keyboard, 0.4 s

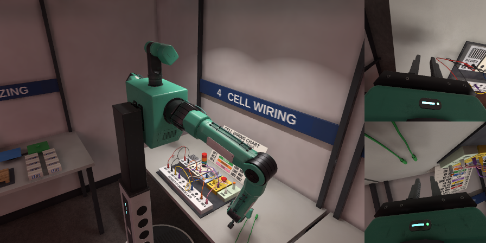R 342 992 1033, 42 51 75, -84 -9 54, 27. L -64 897 1819, 0 100 0, 55 0 -83, 27. Base. Camera 1089, 0 42 91, 100 1 0

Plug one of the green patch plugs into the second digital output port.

R> d18 f41 s7 k1 q2 l3
